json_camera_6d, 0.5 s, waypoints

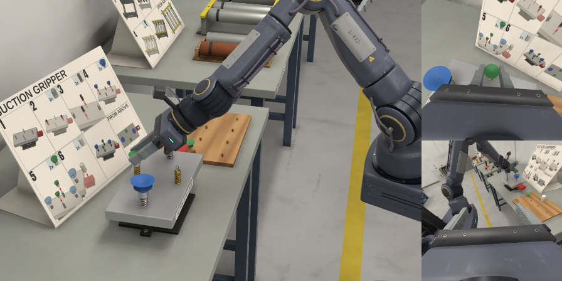R 347 -347 1907, -43 65 -62, -85 -7 52, 110. L -168 31 1580, -77 56 30, -1 -48 88, 32. Camera 951, 1 -87 -49
{"right": {"position": [0.347, -0.347, 1.907], "rotation": [-0.292, -0.754, -0.588, -0.853, -0.074, 0.517], "gripper": 0.110}, "left": {"position": [-0.168, 0.031, 1.580], "rotation": [-0.632, -0.675, -0.380, -0.012, -0.482, 0.876], "gripper": 0.032}}

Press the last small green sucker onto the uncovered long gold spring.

{"right": {"position": [0.347, -0.347, 1.907], "rotation": [-0.291, -0.754, -0.589, -0.853, -0.075, 0.517], "gripper": 0.110}, "left": {"position": [-0.168, 0.022, 1.575], "rotation": [-0.633, -0.673, -0.383, -0.012, -0.485, 0.874], "gripper": 0.044}}
